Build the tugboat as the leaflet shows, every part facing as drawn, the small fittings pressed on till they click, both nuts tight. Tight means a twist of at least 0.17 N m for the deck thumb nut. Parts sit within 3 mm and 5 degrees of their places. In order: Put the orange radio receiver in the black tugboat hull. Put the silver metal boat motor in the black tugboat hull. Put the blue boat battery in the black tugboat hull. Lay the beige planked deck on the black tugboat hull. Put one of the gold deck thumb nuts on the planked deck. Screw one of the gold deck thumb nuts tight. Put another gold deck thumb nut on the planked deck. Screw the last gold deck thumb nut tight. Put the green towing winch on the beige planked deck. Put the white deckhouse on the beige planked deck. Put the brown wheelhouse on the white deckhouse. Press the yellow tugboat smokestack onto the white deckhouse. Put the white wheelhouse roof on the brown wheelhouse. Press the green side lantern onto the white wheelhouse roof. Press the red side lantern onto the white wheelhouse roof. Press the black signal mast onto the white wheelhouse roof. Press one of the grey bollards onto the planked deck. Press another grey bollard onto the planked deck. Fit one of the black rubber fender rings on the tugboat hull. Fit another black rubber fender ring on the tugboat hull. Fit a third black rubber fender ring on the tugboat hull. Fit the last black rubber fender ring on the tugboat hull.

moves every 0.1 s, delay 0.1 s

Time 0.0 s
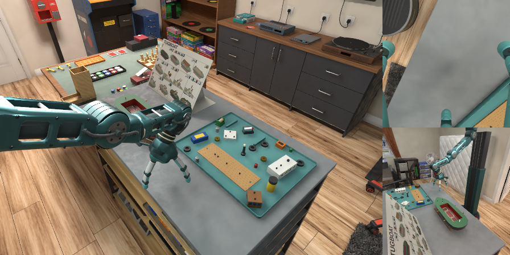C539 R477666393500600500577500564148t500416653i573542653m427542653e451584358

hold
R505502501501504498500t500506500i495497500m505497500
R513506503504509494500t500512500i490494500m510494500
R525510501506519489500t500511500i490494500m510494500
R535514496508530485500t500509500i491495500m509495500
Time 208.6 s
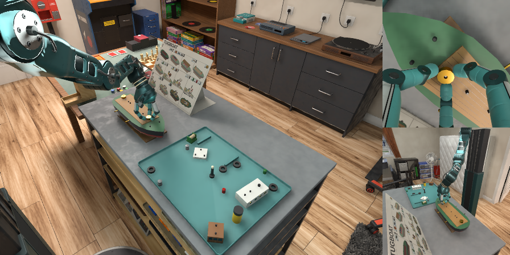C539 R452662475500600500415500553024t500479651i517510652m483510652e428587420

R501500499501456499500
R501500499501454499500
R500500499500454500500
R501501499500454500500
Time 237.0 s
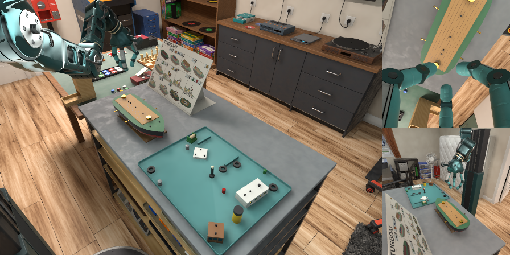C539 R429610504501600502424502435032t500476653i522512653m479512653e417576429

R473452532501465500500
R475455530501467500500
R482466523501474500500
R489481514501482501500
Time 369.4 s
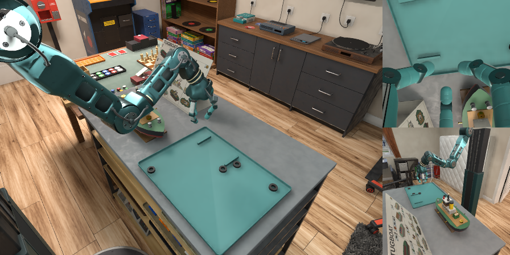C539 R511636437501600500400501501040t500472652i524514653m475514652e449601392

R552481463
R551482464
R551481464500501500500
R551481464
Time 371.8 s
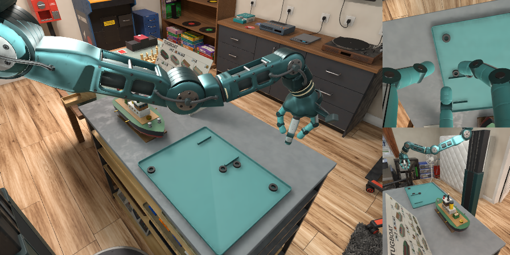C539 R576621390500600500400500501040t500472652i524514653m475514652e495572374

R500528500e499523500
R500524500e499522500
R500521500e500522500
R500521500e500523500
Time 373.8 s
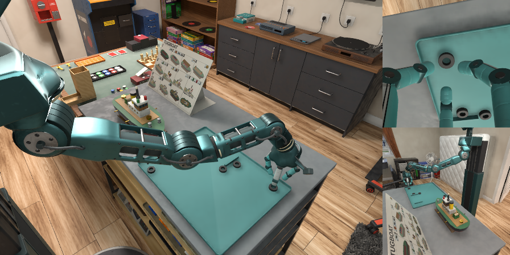C539 R576672389500600500400500501040t500472652i524514653m475514652e495622374

R500513500e500518501
R500508500e500510501
hold
hold
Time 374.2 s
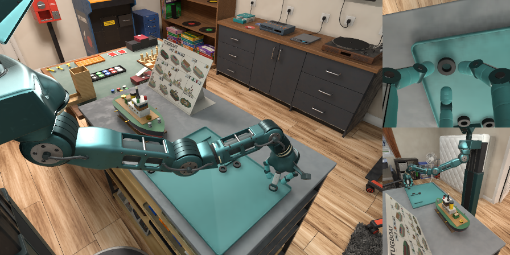C539 R576675389500600500400500501040t500472652i524514653m475514652e495627374

hold
hold
R499507500
R499513500
R499517501499501500500
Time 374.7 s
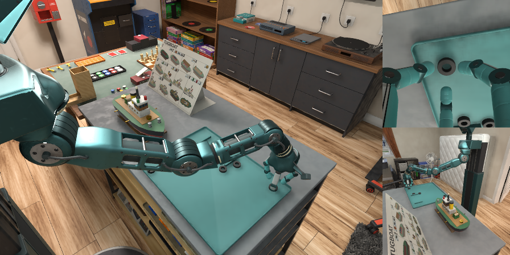C539 R576676389500600500400500501040t500472652i524514653m475514652e495627374

R500515501
R500509501
hold
hold
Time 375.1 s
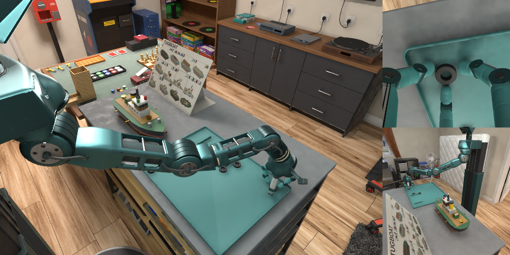C539 R576682390500600499400500502040t500472652i524514653m475514652e494628375

Rt500503500i497498500m502499500
Rt500505500i495497500m504498500
hold
Rt500505500i495497500m504498500
Rt500505500i496498500m504497500
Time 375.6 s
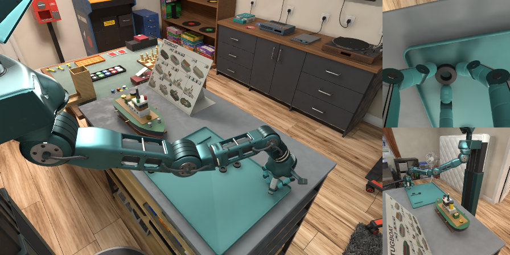C539 R576682390500600500400500502031t500476652i520512653m478513652e494628375

R500501500t500501500i499499500m504497500
R500501500t500502499i496498498m502499499
Rt500507497i489494495m508495496
Rt500512495i484491492m513492493
Rt500510496i487492494m511494495
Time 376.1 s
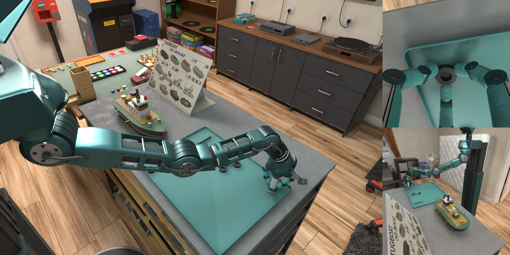C539 R576682390500600500400500502027t500478652i518511653m481511652e494628375

Ri488493494
R500500500
R500496500e499498500
R500490500e499491500
R500482500e499484500
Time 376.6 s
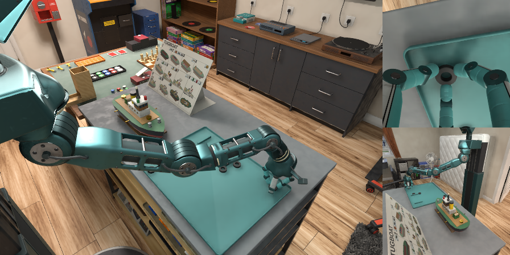C539 R576681390500600500400500502026t500479652i518510652m481511652e494628375

R500476500e500480500
R500476500e500481500
R500480500e500482500
R500482500e499483500
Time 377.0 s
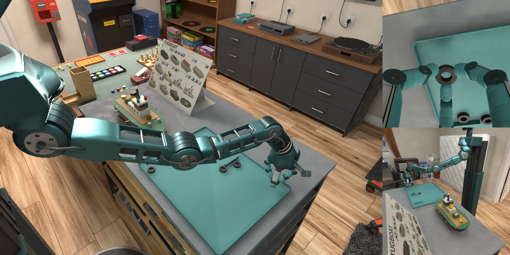C539 R576671390500600500400500502026t500479652i518510652m481511652e494621375

R500484500e499483500
R500483500e499483500
R500484500e499483500
R500483500e499483500
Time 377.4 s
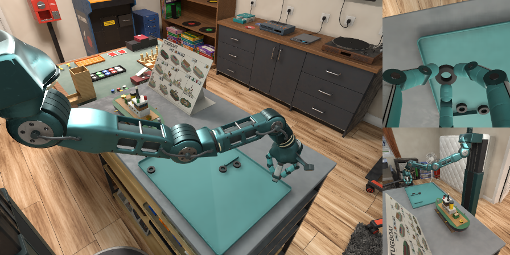C539 R576664390500600500400500502026t500479652i518510652m481511652e494614375

R500484500e499483500
R500483500e499483500
R500483500e499483500
R500483500e499483500
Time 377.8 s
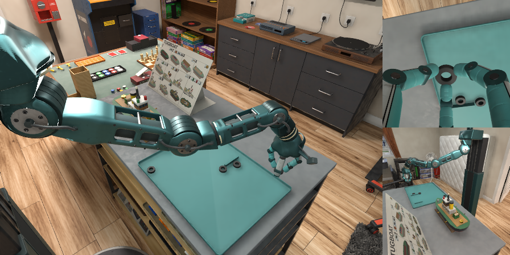C539 R576656389500600500400500502026t500479652i518510652m481511652e494605375

R500485500e499483500
R499489500e499484500
Re499491500
hold
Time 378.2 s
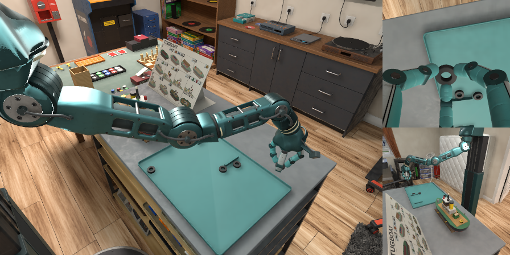C539 R576652389500600500400500502026t500479652i518510652m481511652e494600375

hold
Ri489492494
Ri489492494
R501496500500499499500i489492494
R501488501500497498500i489492495
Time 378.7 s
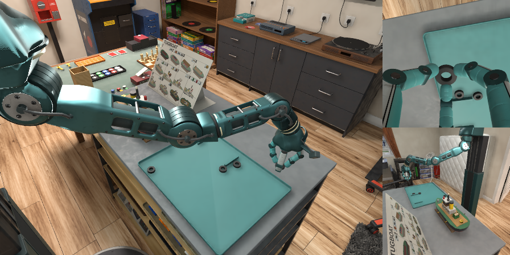C539 R576652390500600500400500502026t500479652i518510652m481511652e494599375

R498477502500495497500i489492495
R493463504501494495500i489492495
R482460509503494494500t500510496i488491494m511493495
R465473518504494494500t500511495i486490493m512492494
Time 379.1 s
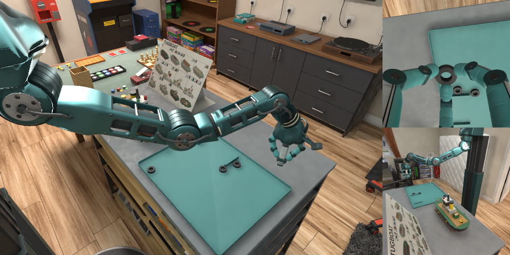C539 R575643390505600500400505496026t500479652i518510653m481511652e492602374

R451489526504493494500t500513495i485489492m514491493
R444498531503492494500t500513494i484489491m515491492
R442501532502491495500i484489491m515491492
R441502533502491495500i484489491
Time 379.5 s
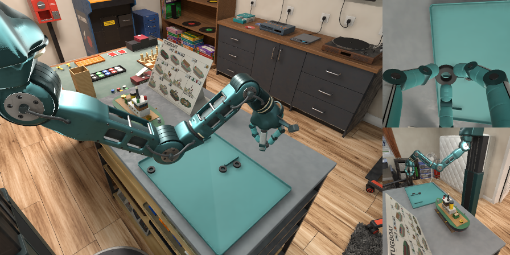C539 R558635400515599507402516486025t500479652i518510653m481511652e480618377

R441501532502490494500i484489491
R441501532502489494500i484489491
R441501532501489494500i484489491
R441501533501489494500i485489491m514491492
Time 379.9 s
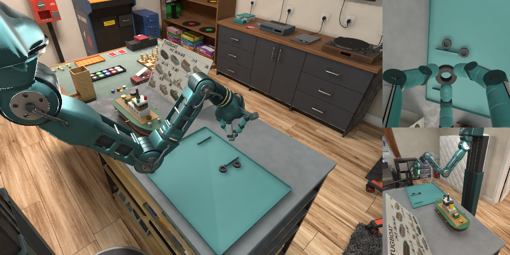C539 R531635416524596513408527471025t500479652i518510652m481511652e459633381

R441501534500488493500i485489491m514491492
R441502533500488493500i485489491m514491492
R441502532499487492500i485489492m514491493
R442501532499487492500t500513494i485489492m514491493
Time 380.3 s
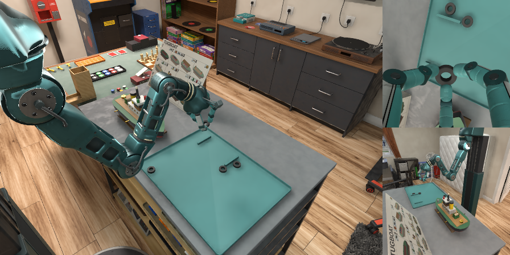C539 R510636428531594517416535459025t500479652i518510652m481511652e446639382

R442500533498486491500i485489492m514491493
R442500533497486490500i485489492m514491493
R442501532497486489500t500511495i487490493m512492494
R442501532496486489500t500510496i489491494m510493495
